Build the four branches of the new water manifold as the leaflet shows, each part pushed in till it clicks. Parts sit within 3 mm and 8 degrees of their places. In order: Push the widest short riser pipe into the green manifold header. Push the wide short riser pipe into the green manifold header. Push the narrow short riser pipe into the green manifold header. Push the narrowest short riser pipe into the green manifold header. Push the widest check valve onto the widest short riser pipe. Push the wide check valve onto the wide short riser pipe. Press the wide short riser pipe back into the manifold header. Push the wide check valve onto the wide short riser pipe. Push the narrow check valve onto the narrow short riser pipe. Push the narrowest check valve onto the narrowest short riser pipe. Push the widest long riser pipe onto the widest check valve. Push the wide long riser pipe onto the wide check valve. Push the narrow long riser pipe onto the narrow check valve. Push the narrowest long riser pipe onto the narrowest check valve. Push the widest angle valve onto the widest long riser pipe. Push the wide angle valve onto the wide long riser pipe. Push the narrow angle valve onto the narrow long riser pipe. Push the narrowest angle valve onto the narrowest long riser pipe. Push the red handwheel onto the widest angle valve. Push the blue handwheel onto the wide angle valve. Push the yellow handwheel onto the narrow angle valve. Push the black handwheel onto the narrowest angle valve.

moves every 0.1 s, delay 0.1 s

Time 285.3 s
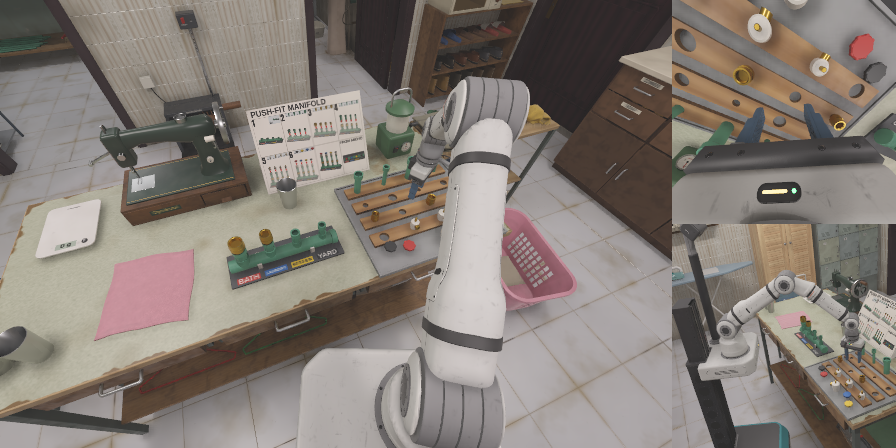C552 R571675425497600501439499421056e555559349

R541516517499511498500
R528518511499507499500
R516518506500504499500
R506511503
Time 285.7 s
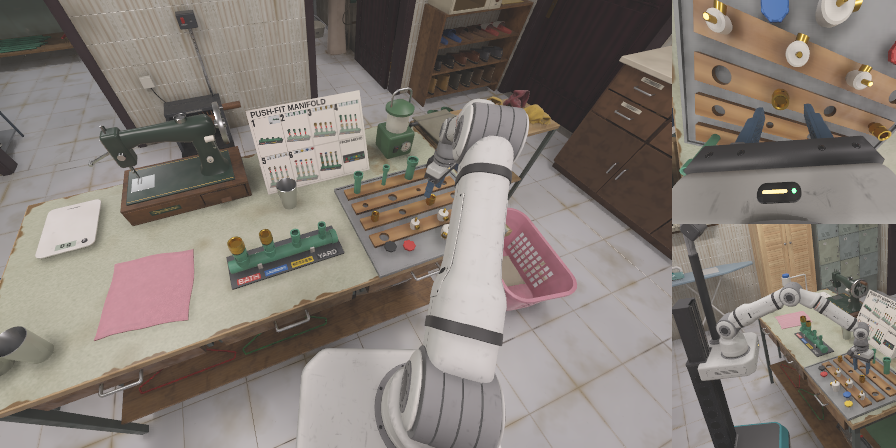C552 R585682430499600499429499429056e563572354

hold
hold
hold
R499507499
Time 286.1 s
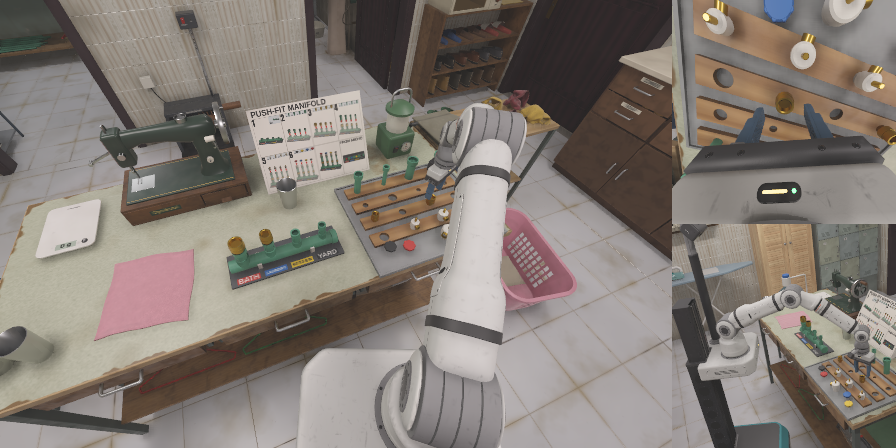C552 R587684431500600500428500430056e564575355

R499515499
R499519499
R500518500
R500517500
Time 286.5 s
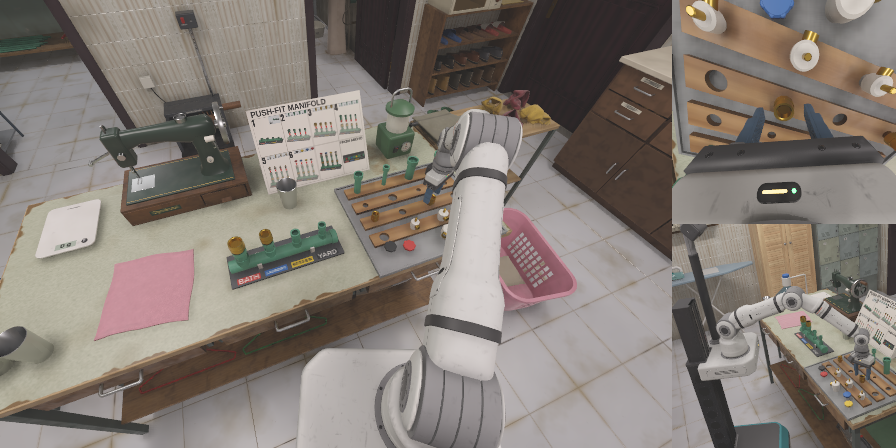C552 R586689431500600500428500430056e564577356

R500516499
R500510500
hold
hold
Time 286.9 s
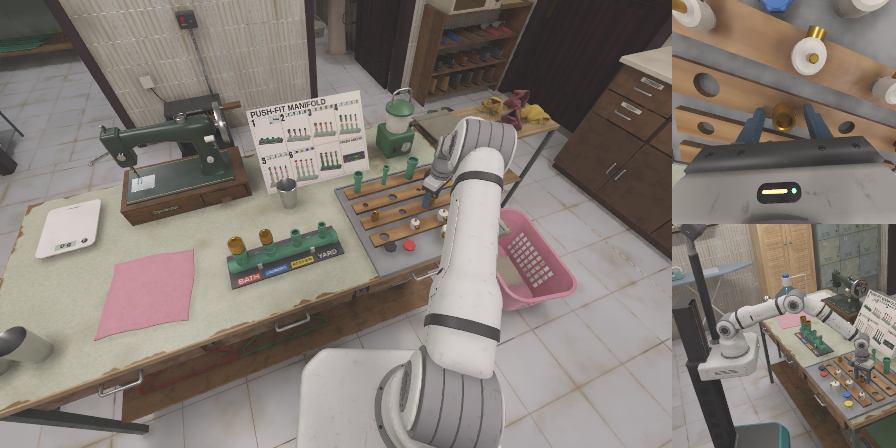C552 R586695431500600500428500430056e565581358

R500499499500500500465
hold
hold
hold
hold
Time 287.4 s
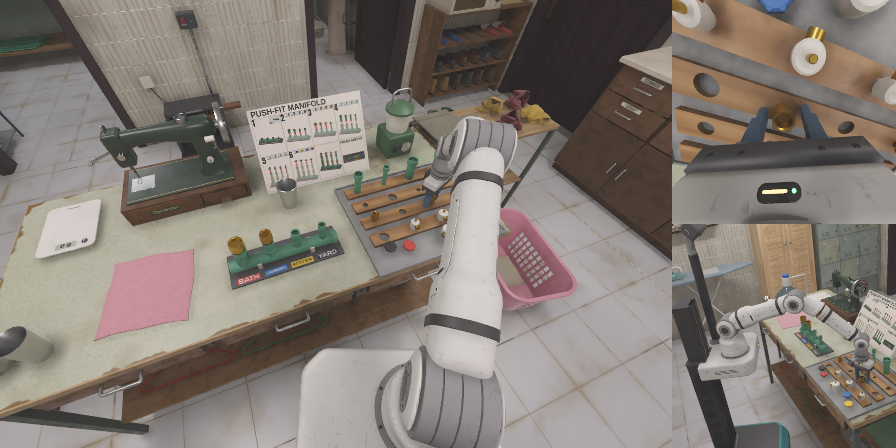C552 R586695431500600500428500430042e565581358

hold
R500500500
hold
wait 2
R500488500
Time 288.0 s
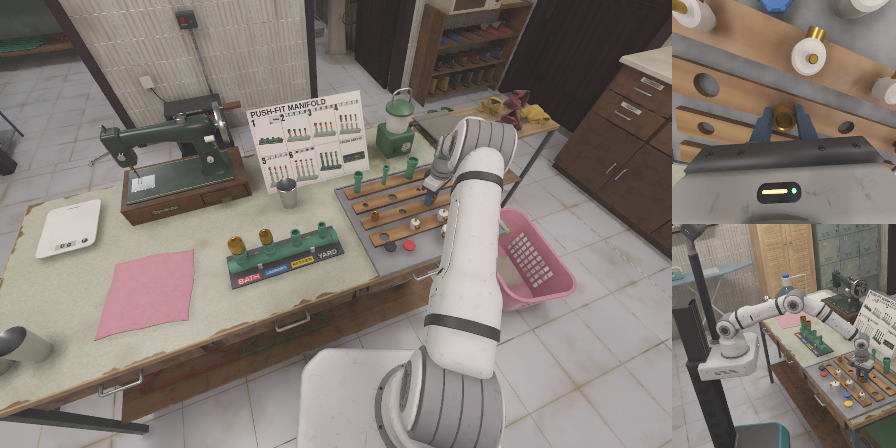C552 R586695431500600500428500430031e565581358

R499475500
R494467497501500499500
R485469493
R472473488
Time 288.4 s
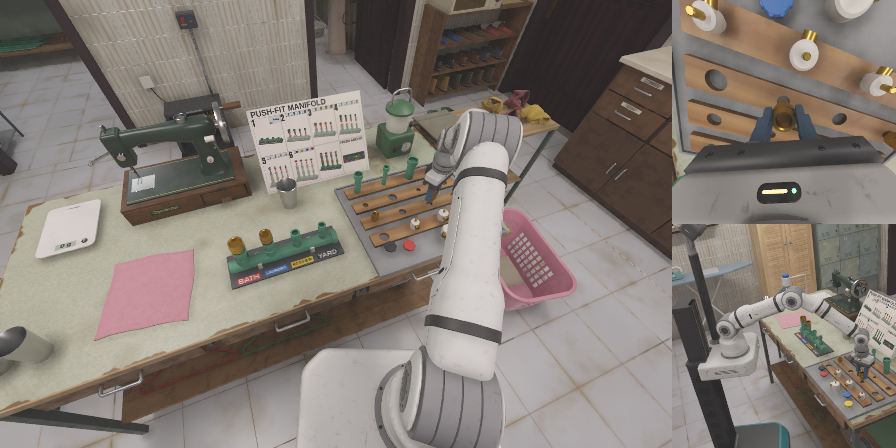C552 R585687430500600500428500430031e563575356

R460478483
R453483479
R451486478
R451489479
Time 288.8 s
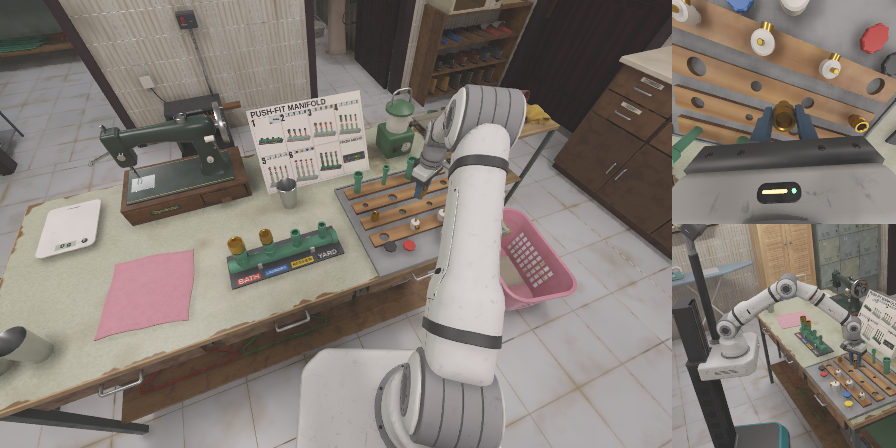C552 R571677424501600501428501430031e555562351

R451490479
R450490479
R450489478
R451490478
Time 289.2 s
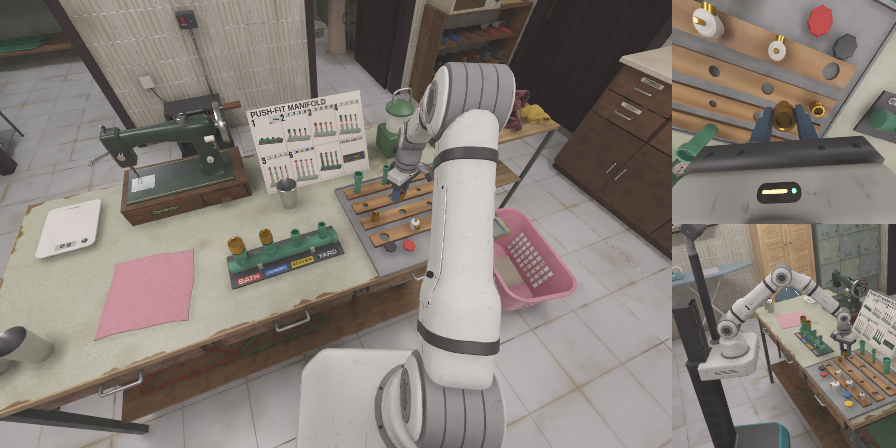C552 R550673416501600501428501430031e544552345

R451490478
R451490479
R451489479
R451490479
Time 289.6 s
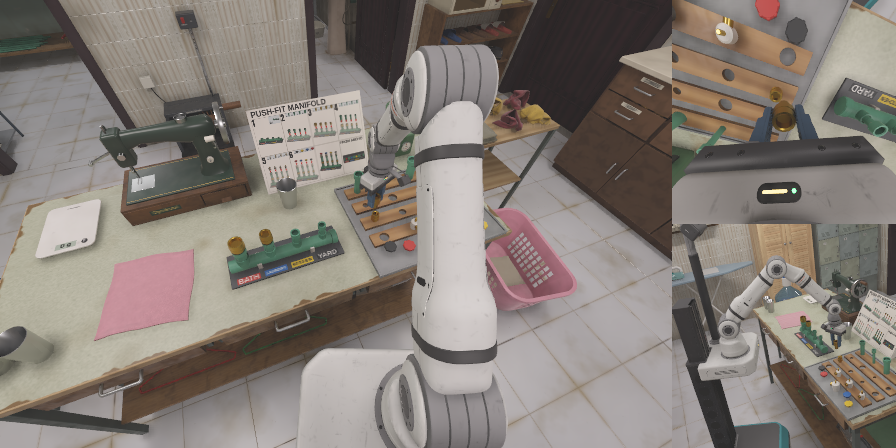C552 R529669407501600501428501430031e533545339

R451490479
R451490479
R451490479
R451490479
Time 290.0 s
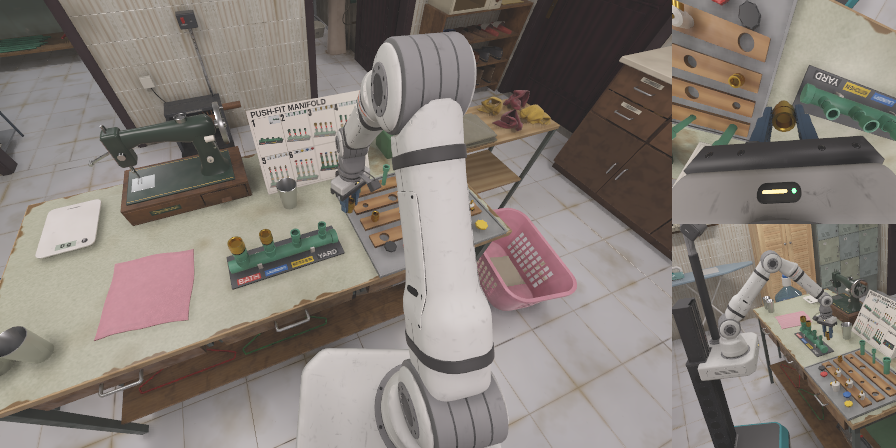C552 R509665399501600501428501430031e523540333

R451490479
R451491479499500500500
R452493479
R454498480
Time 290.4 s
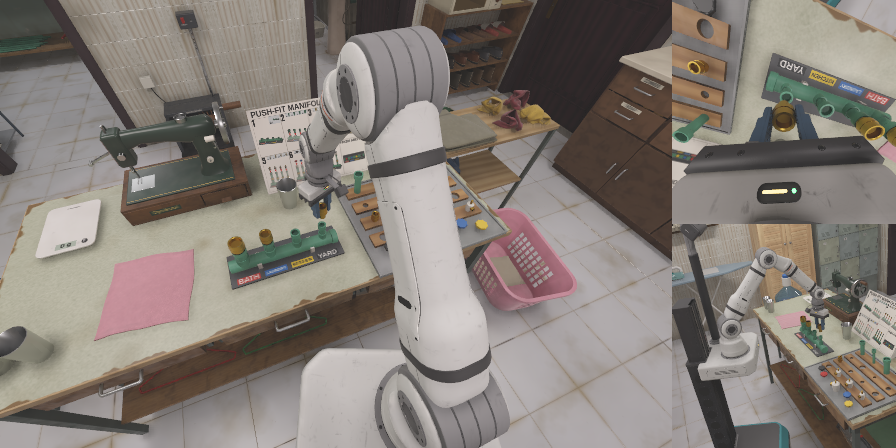C552 R488661390501600501428501430031e513537327

R460503483
R473510488
R486515494
R495511498
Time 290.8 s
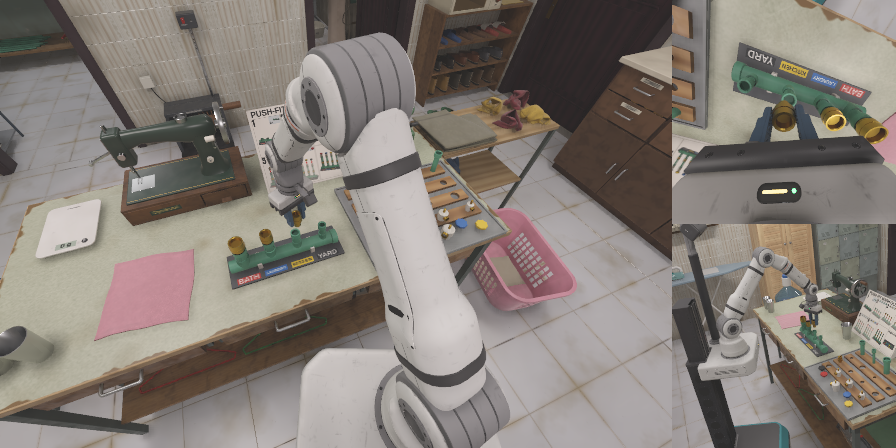C552 R472662383501600500428501430031e505538324

hold
hold
hold
R501500500
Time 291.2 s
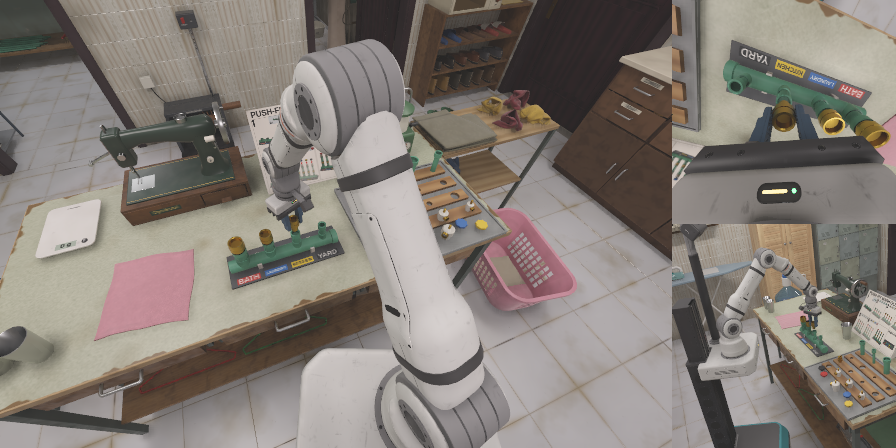C552 R470665383501600500428500430031e503540325

R501502500
R500504500
R500505500
R500506500
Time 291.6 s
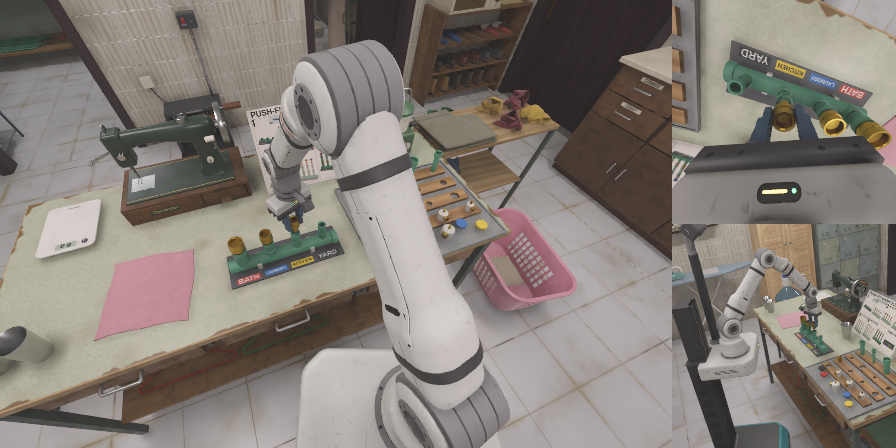C552 R471666383501600500428500430031e503540326

R501506500
R500506500
R500505500
R500505500
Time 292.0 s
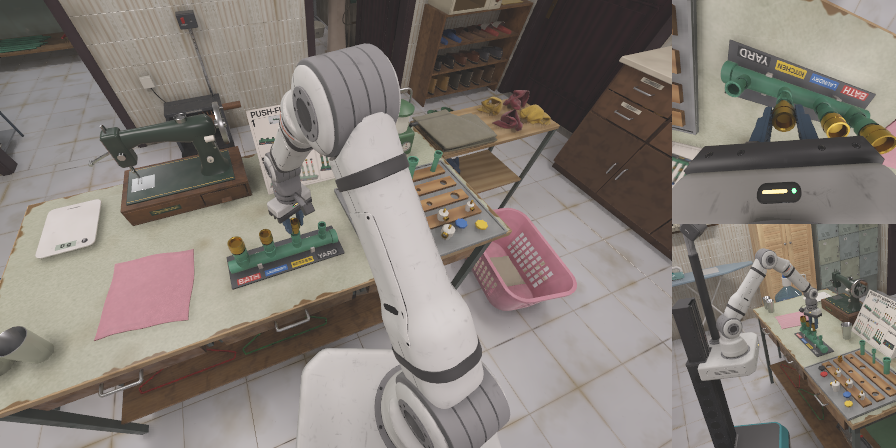C552 R471669383501600500428500430031e502542327

R500505500
R500506500
R501508500
R502509500
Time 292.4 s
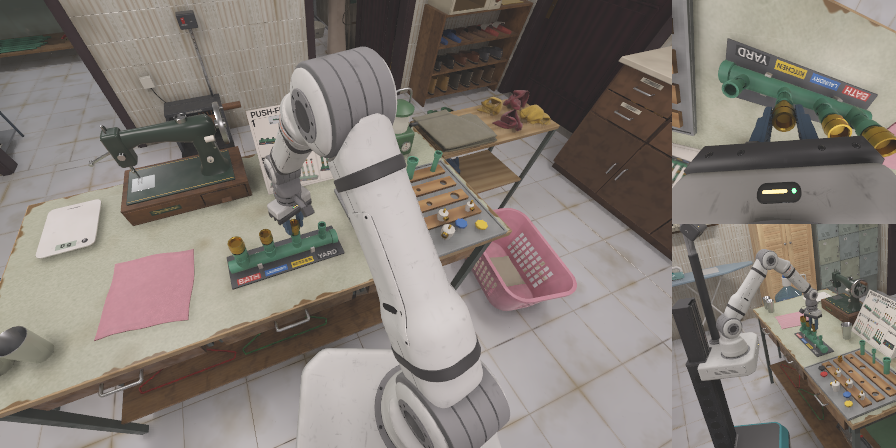C552 R470670383500600500428500430031e502543328

R502506500
R502506500
R502506500
hold
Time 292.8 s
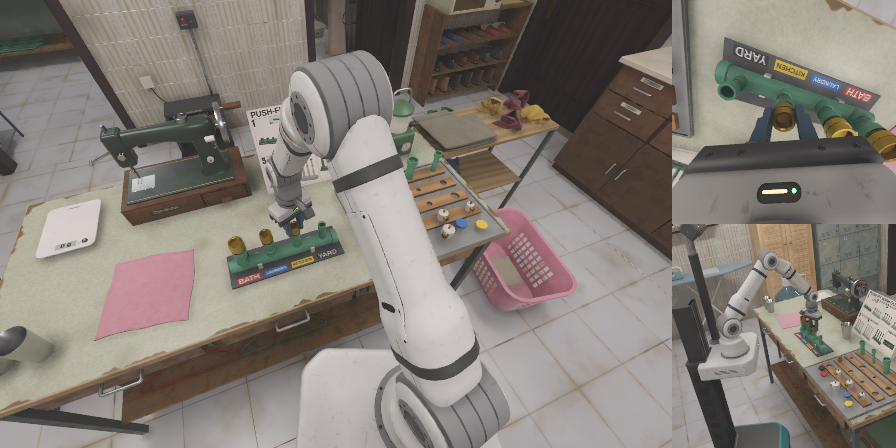C552 R470673383500600500428500430031e501544329

hold
R502503500
R502501500
R502500500
hold
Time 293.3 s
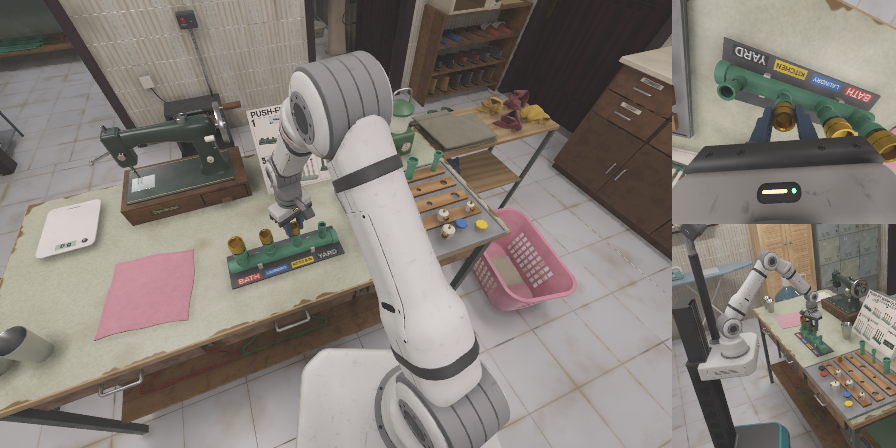C552 R470673383500600500428500430031e502544329

hold
R500499500500500500500
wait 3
R500500500500500500514
R500500500500500500510
hold
hold
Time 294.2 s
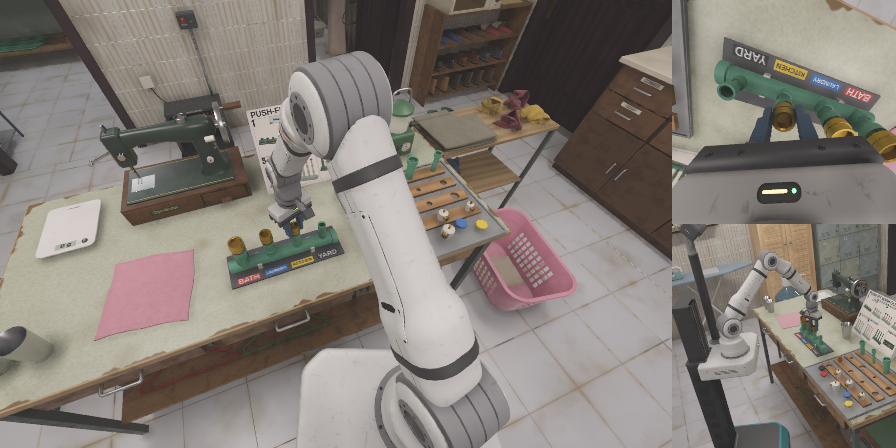C552 R470673383500600500429500430036e501544329

hold
hold
R501495500500500500511
R502484499
R505476500
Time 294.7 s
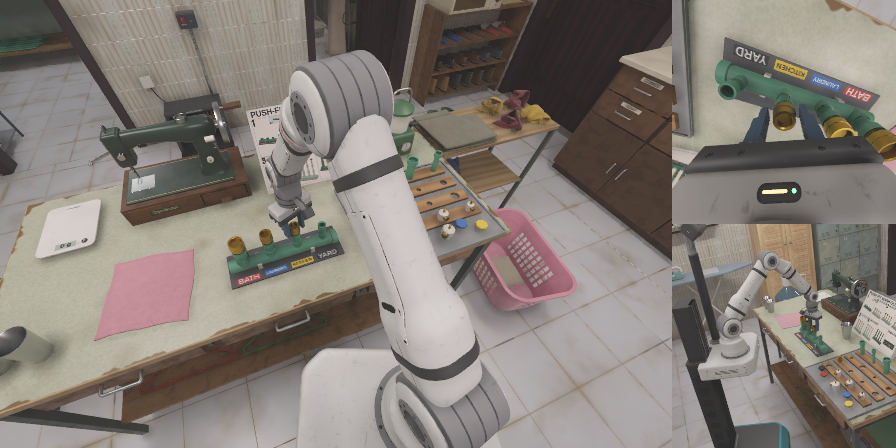C552 R470672383500600500429500430047e502544329

R511476504501501499500
R521484509500502499500
R533493516500504500500
R544502520500505500500
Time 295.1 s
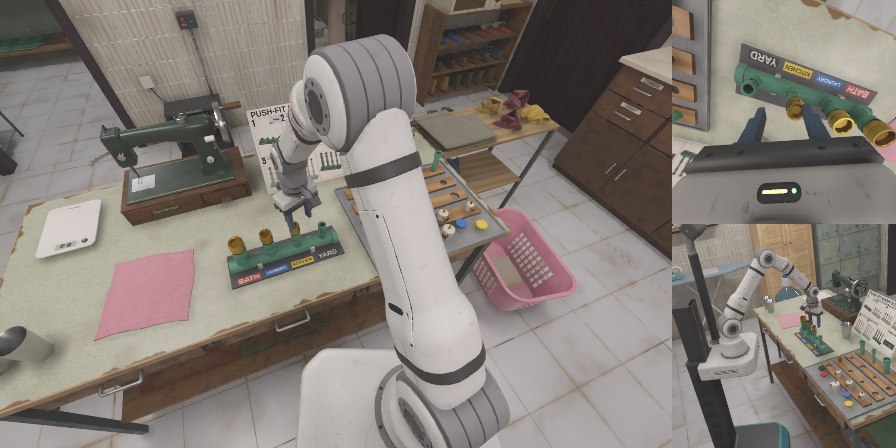C552 R477663385501600500427501431052e506539326

R549507522500505500500
R550510522500504500500
R549512522500504500500
R549513522500505500500
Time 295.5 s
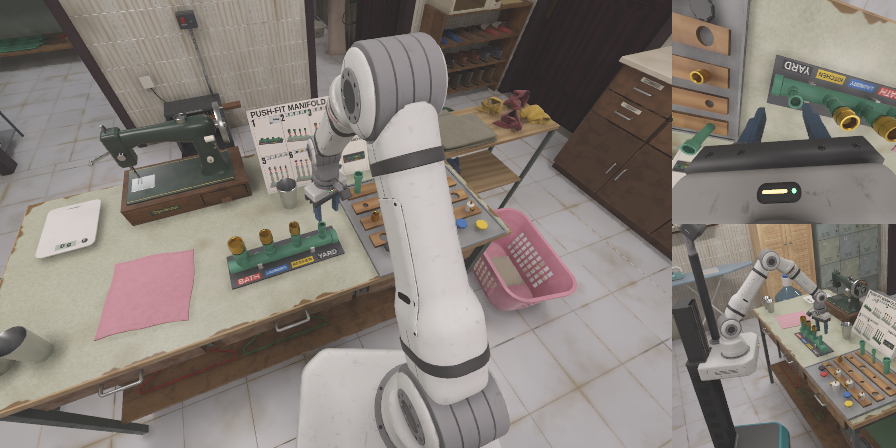C552 R497667394500600500423500436052e515540331

R549512523500505499500
R549513522500505499500
R548514522500504500500
R547516521501504500500
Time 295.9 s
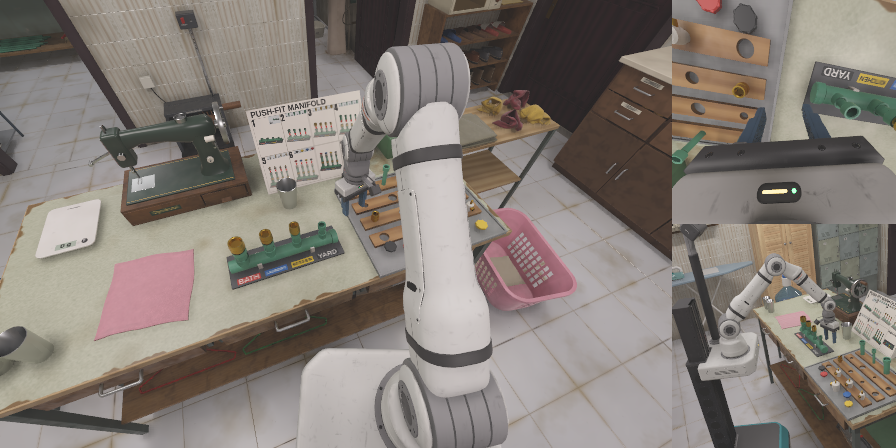C552 R517672403500600500418500442052e525545339

R543519520501504499500
R535521516500504499500
R522521510
R511517505
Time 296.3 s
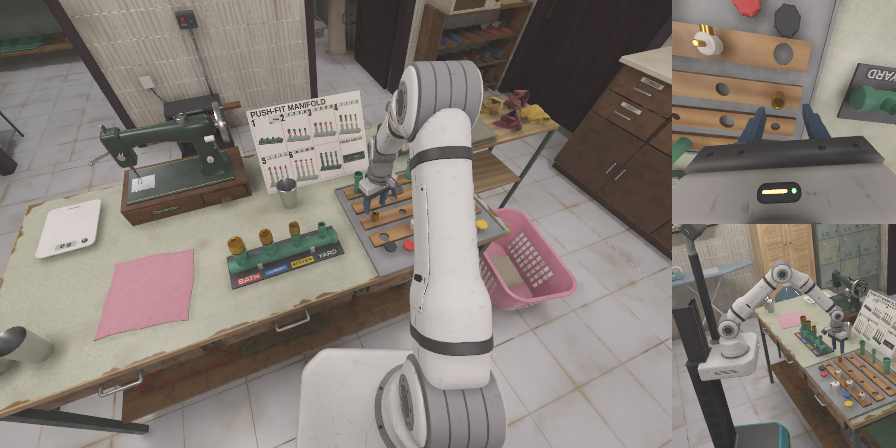C552 R534680411500600499415500447052e534552346

R504509501501500500500
hold
hold
hold
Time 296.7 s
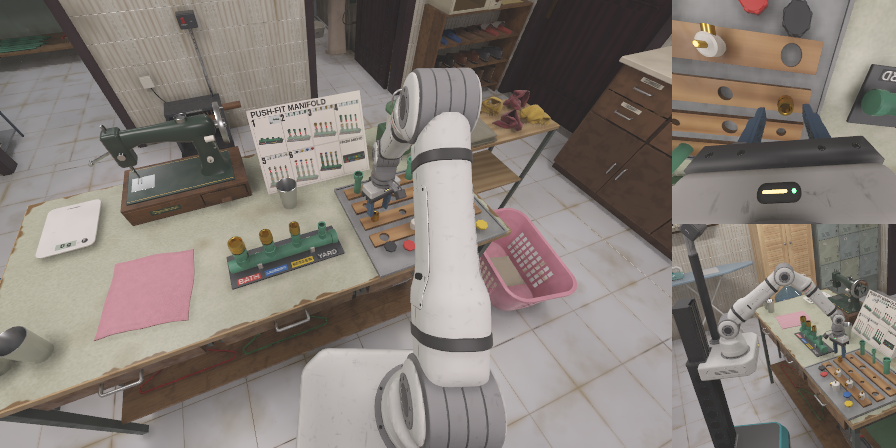C552 R536684411500600500415500447052e536555348

R497507501
R496514502
R497519502
R499518501
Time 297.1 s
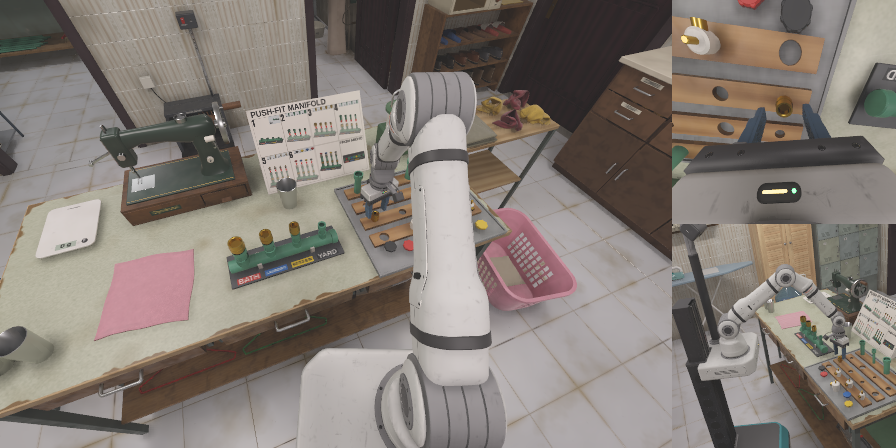C552 R535687412500600500415500447052e536557350

R500518499
R500516500
R500510500
hold
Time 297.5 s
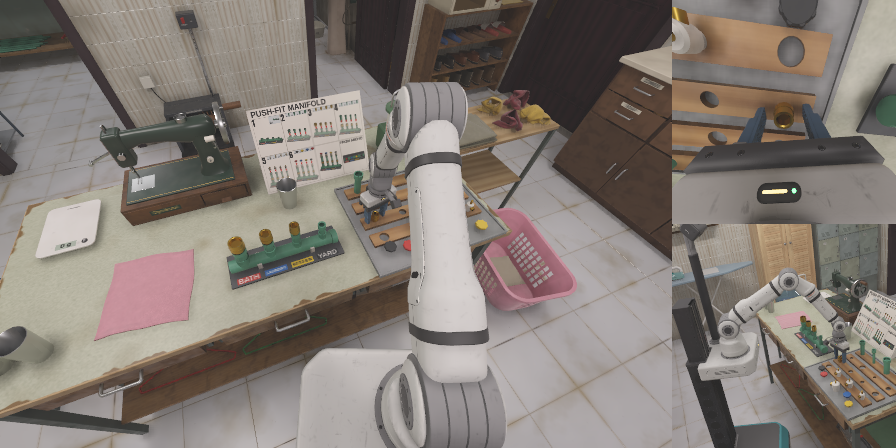C552 R535695412500600500415500447052e535562353

hold
R500499500500500500465
R500500500
hold
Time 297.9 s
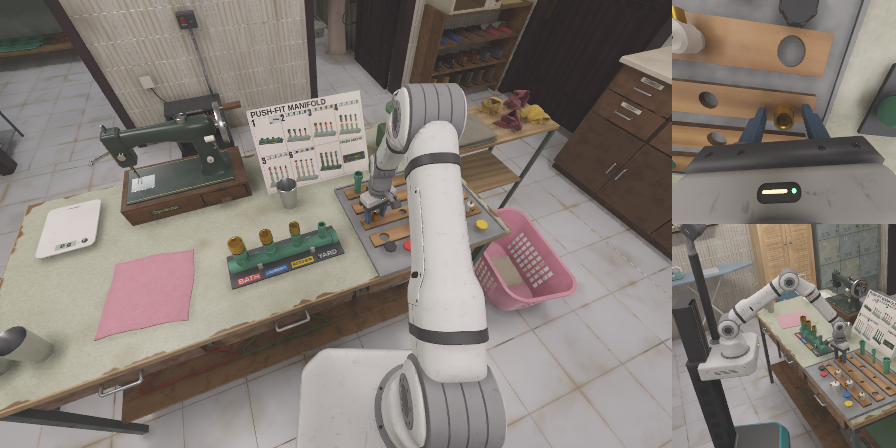C552 R534695412500600500415500447046e535563353

hold
hold
hold
hold
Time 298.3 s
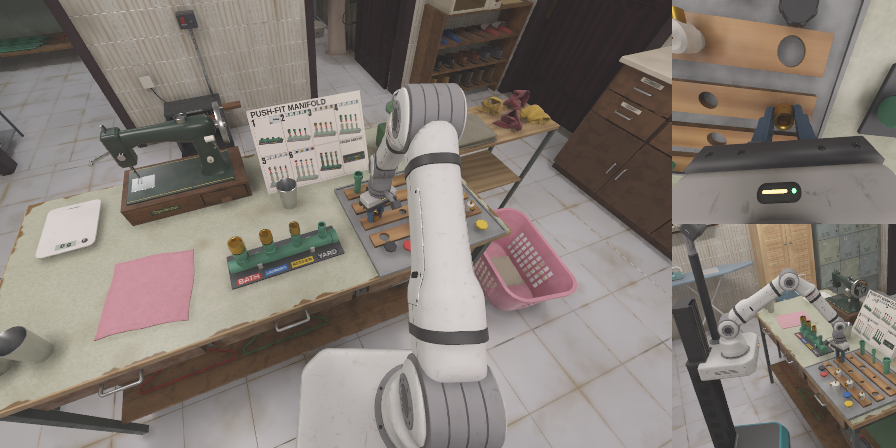C552 R534695412500600500415500447027e535563353

hold
R500489500
R499477499
R495468497
R489466493
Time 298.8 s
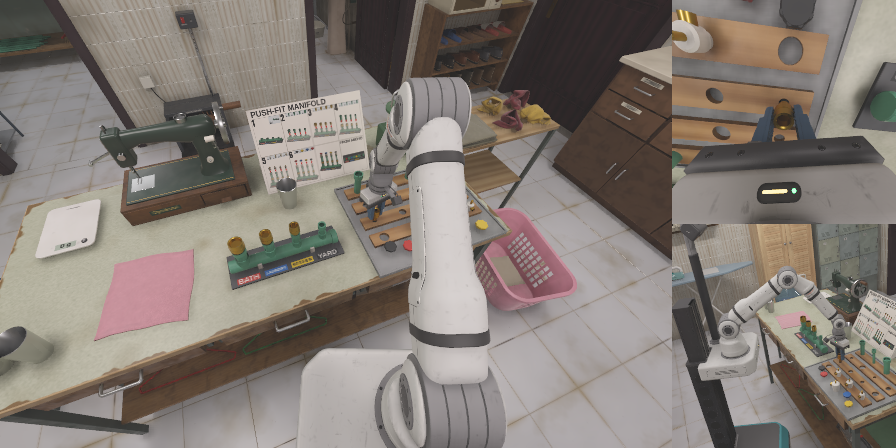C552 R534689412500600500415500447027e535560351

R478468489
R468470484
R462474481
R460476480
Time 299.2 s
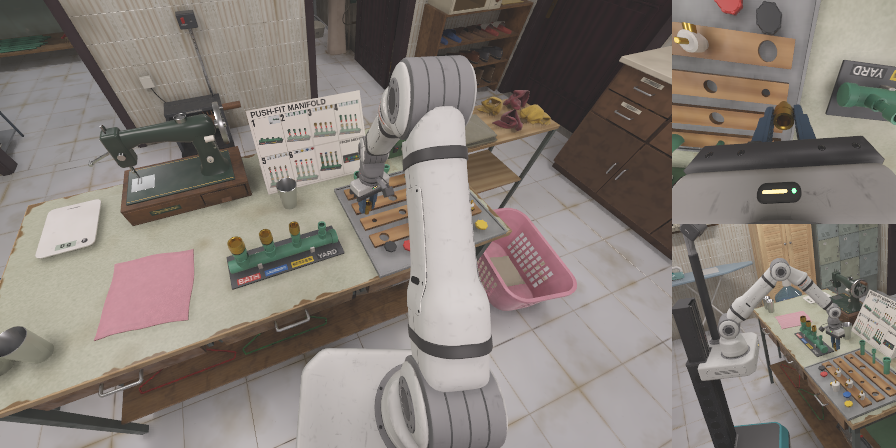C552 R524676407501600500415501447027e531550344

R459478479
R458479479
R457481479
R458484479
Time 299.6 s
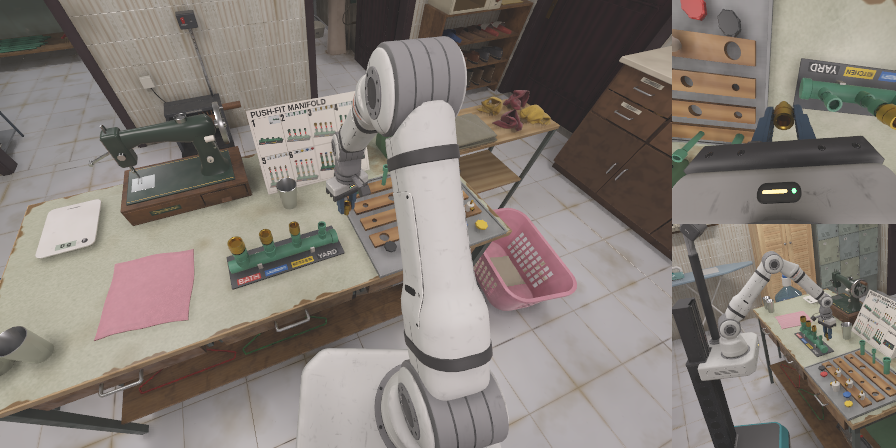C552 R507667399501600500415501447027e522542335

R461490480
R467495484
R478505490
R489511495
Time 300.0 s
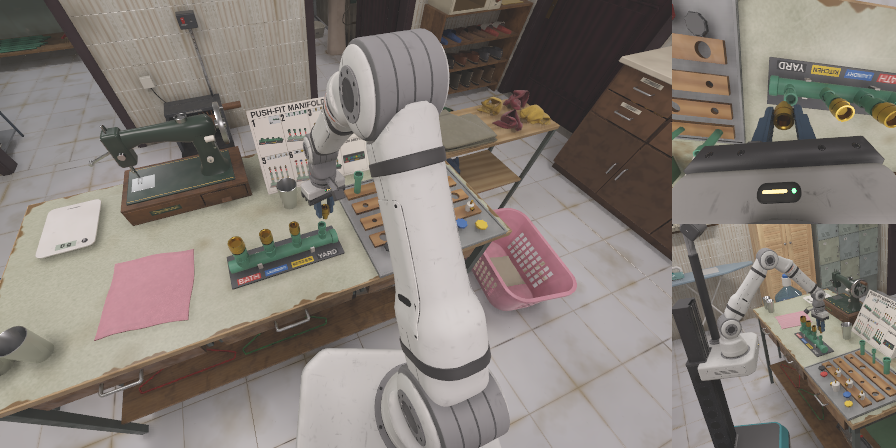C552 R491663391501600500415501447027e515539329

R497510498
R500504499500500501500
hold
hold
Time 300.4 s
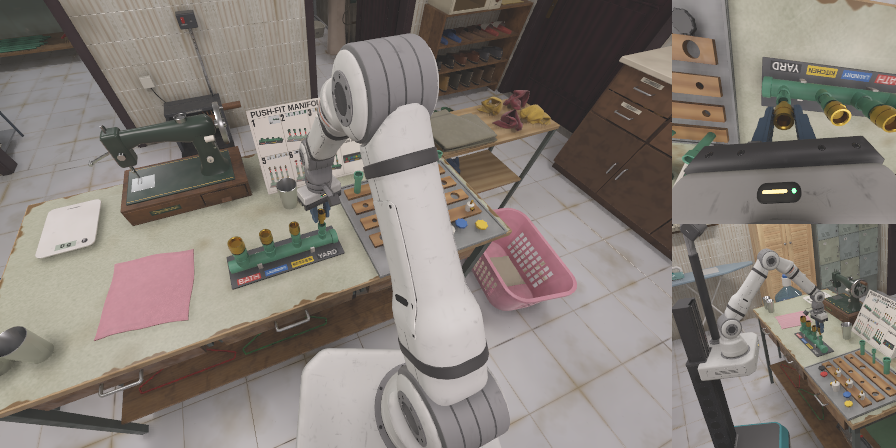C552 R490667390500600500415500447027e513540330

hold
R501501500
R501504499
R501506499
R500506499
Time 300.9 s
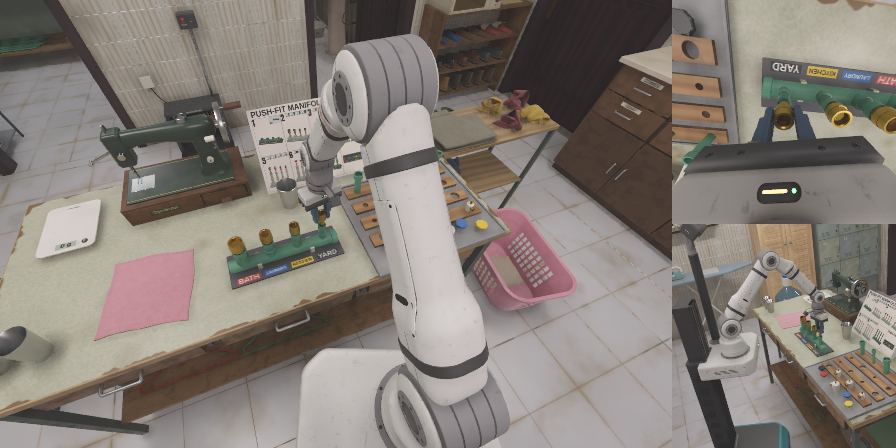C552 R490668390500600500415500447027e513540331

R500505500
R500505500
R500506500
R500506500
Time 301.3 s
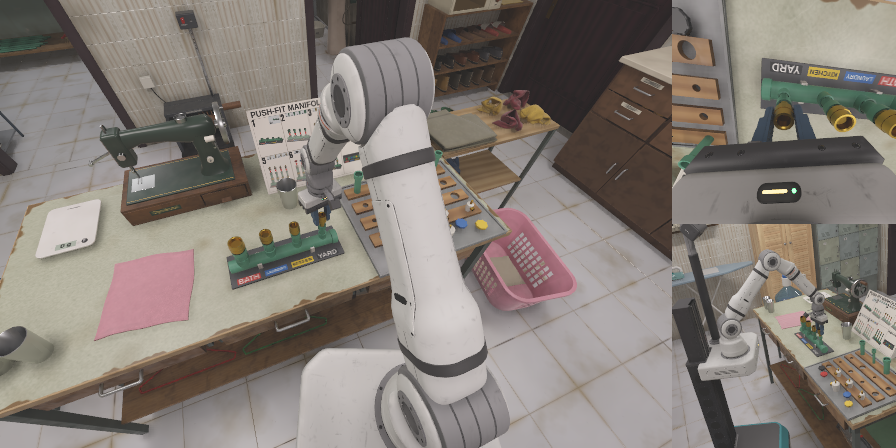C552 R490670390500600500415500447027e513541332

R501507499
R501506499
R501505499
R501505499
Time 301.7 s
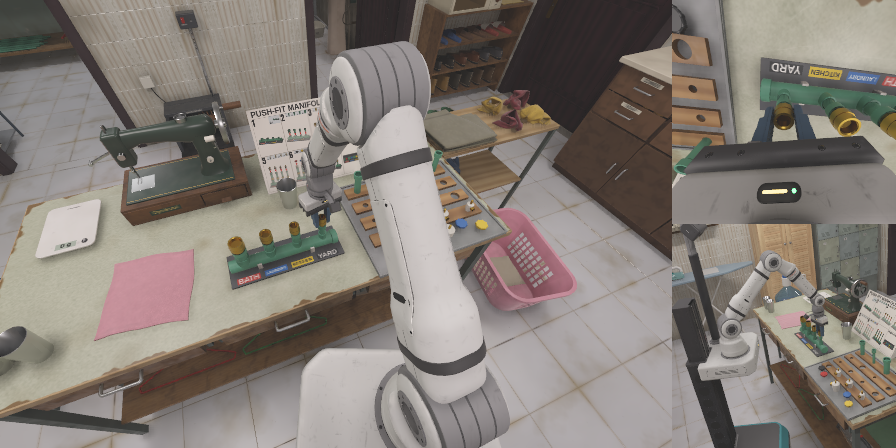C552 R490673390499600500415500447027e512543333

R501504499
R501504499
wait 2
R501502499
R501500499
hold
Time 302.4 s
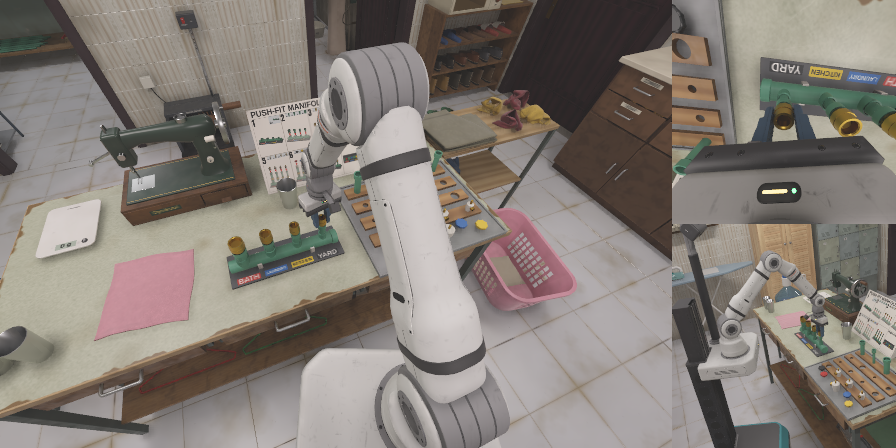C552 R490673391499600500415500447027e512543333

hold
R501500499500500500515
R501500499500500500510
hold
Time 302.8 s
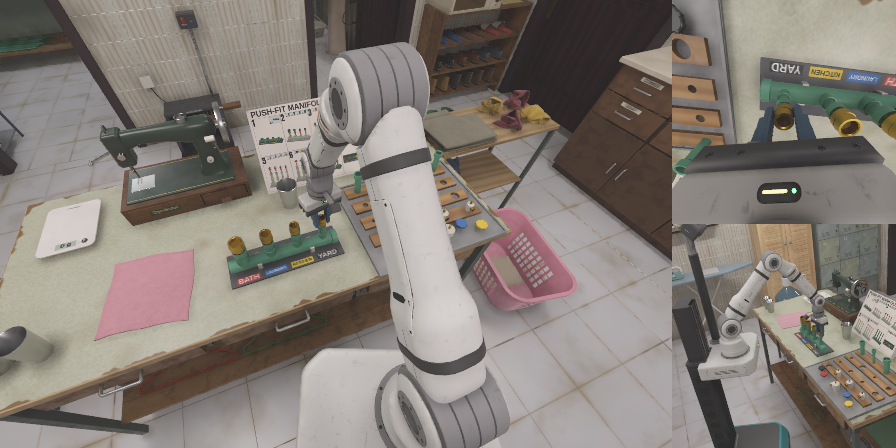C552 R490673390499600500415500447032e512543333

hold
R500493500500500500528
R500481500
R504473503
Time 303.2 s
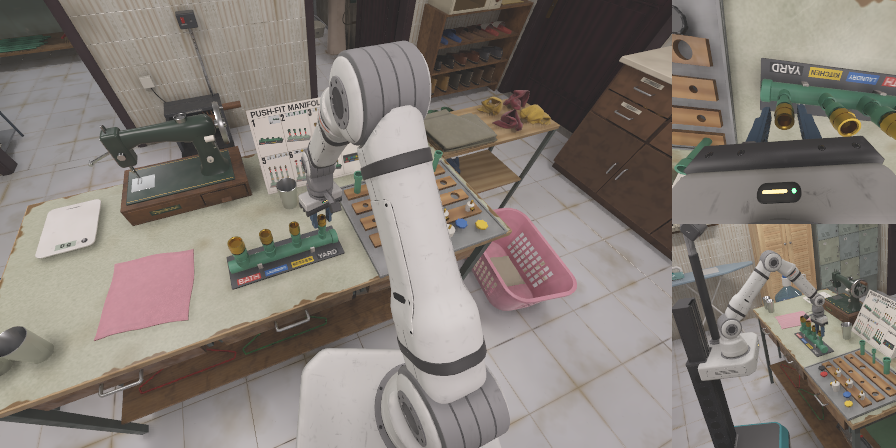C552 R490672390499600500415500447039e512543333

R511473510501502500500
R522479521501504501500
R532487530502505501500
R539493536503505501500
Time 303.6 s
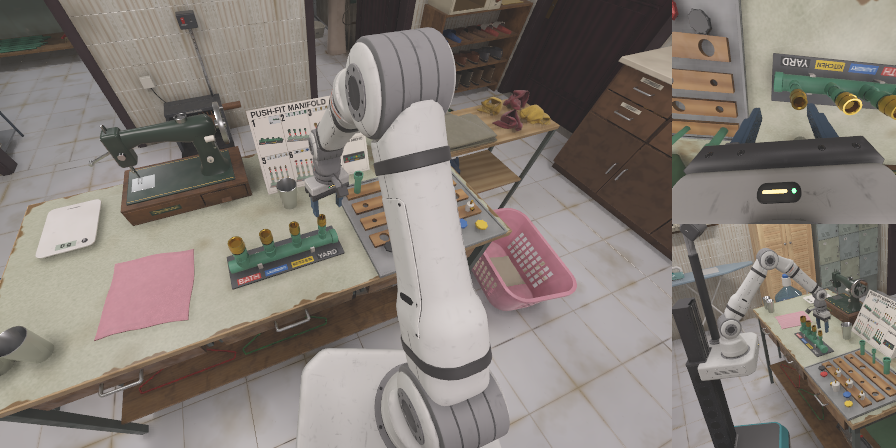C552 R497662396499600502414500450065e517538330

R541498539504506502500
R542500539504506502500
R542501539503506501500
R541501539503506501500
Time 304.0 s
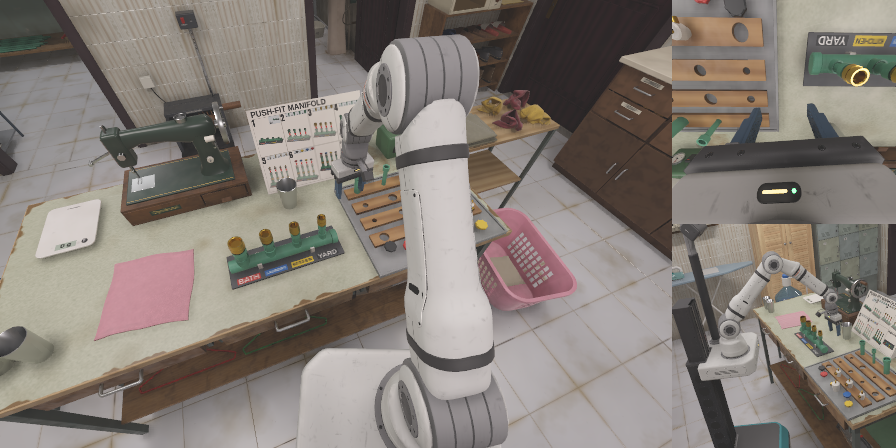C552 R514661412497600507410500457065e526542335

R541501539504506501500
R542501539504506501500
R542501539504506501500
R542501540504506501500
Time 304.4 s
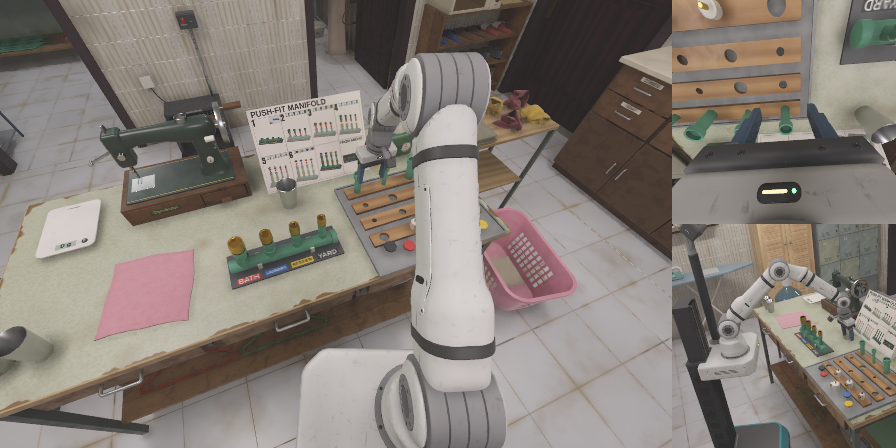C552 R531661428496599511406500465065e534549343

R542500540504507501500
R542500539504507501500
R542501539505506501500
R542502539505506501500
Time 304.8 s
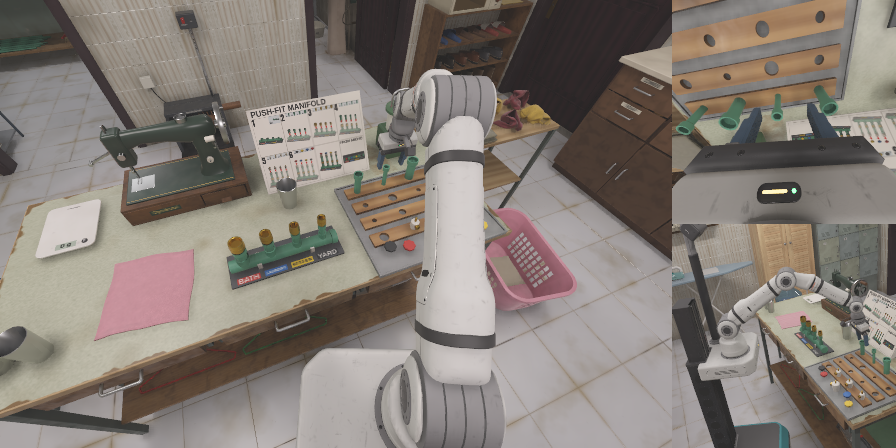C552 R549661444495598517403500474065e543559351

R542503539504506501500
R541505538504506500500
R538509536504505500500
R530513528503504500500
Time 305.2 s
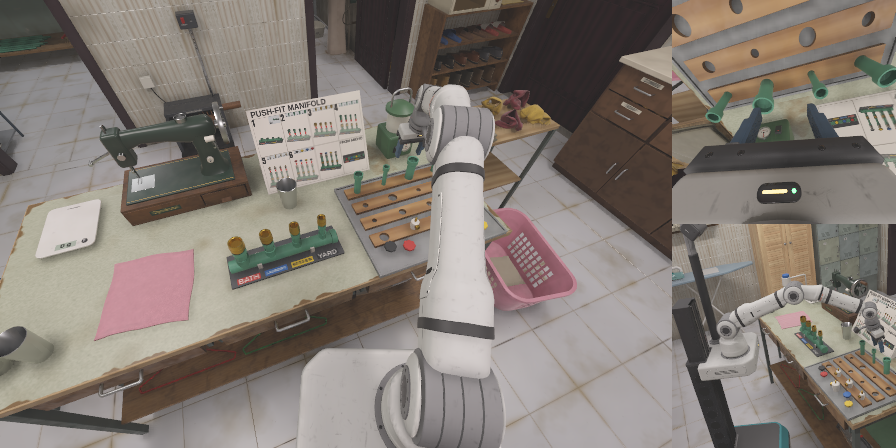C552 R566663460496597522402500482065e552575358

R519517518502503500500
R508515509
R503507503
R501501500501500500500
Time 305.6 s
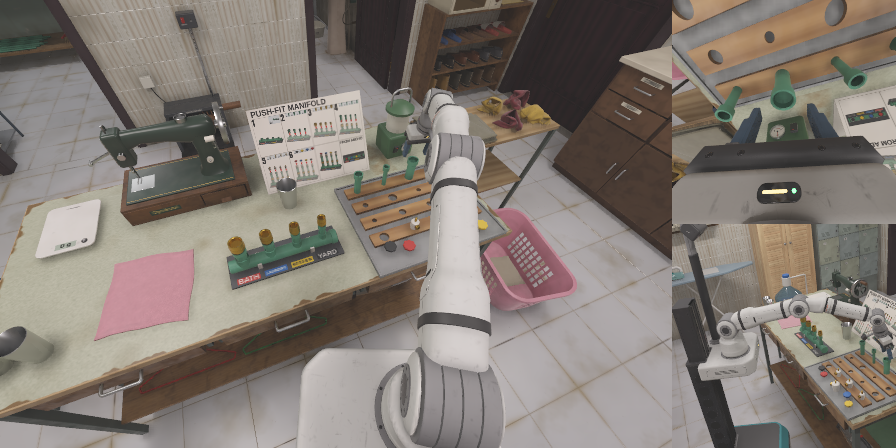C552 R573669466496597524401500485065e557591362

hold
hold
hold
R500507501
R499514502
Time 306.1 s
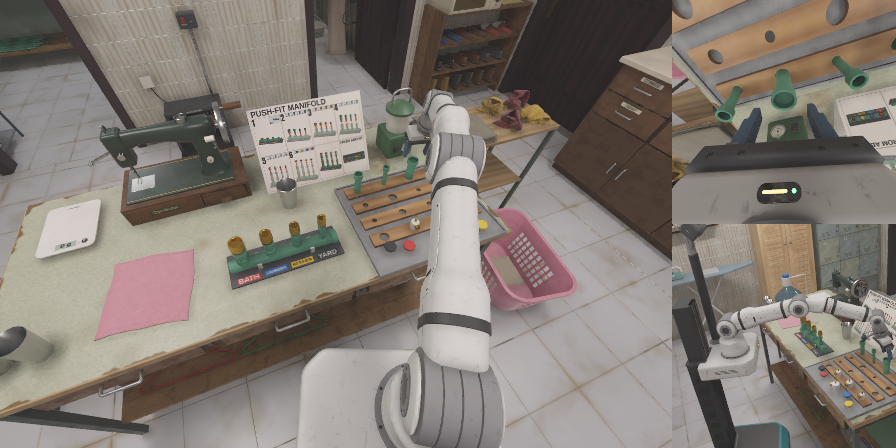C552 R573669466496597525401500485065e557591362

R499519502
R499518501501500500500
R500516500
R500514500
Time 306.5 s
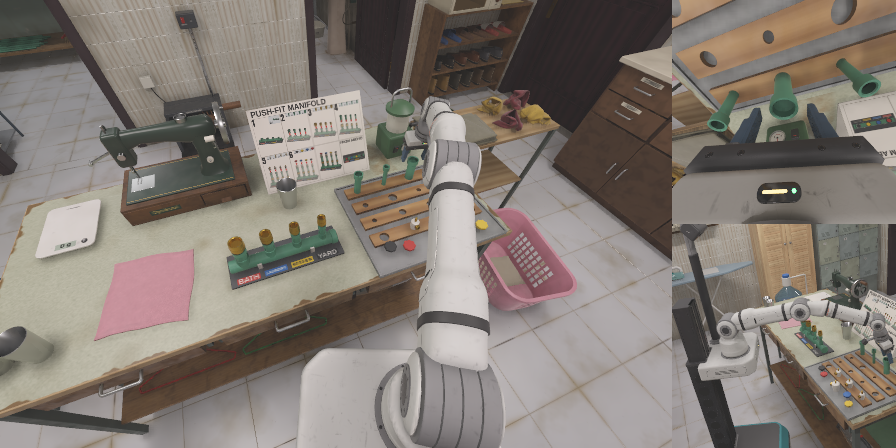C552 R573676467496597525401500485065e557596363

R500510500
R500504500
hold
R500499500500500500465
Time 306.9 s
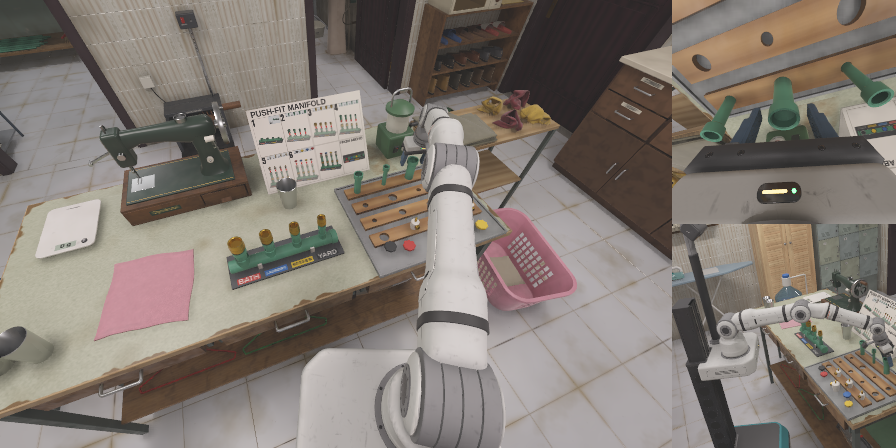C552 R573680467496597526401500485065e557598364

hold
hold
R500499499
hold
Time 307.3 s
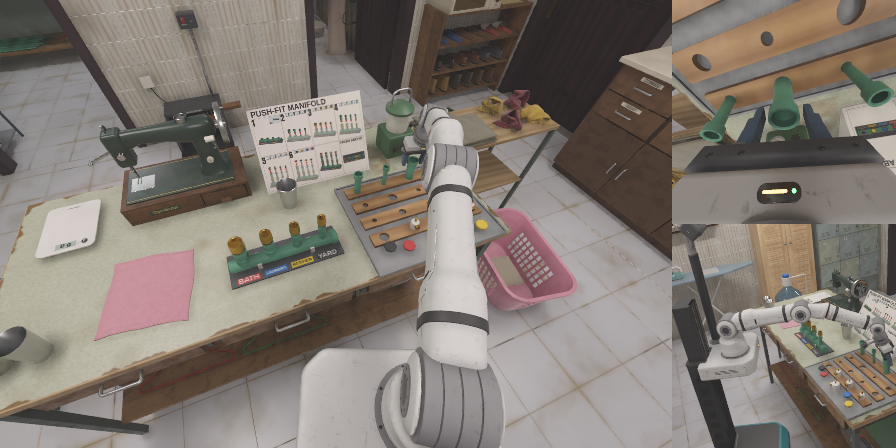C552 R573680467496597526401500485049e557598364

hold
hold
hold
R500487500
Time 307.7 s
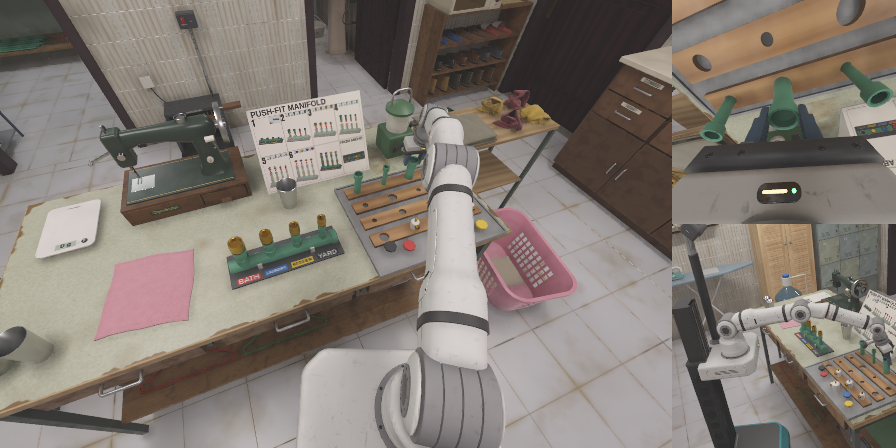C552 R573680467496597526401500485040e557598364

R499473499
R495458496
R488454491
R478455484
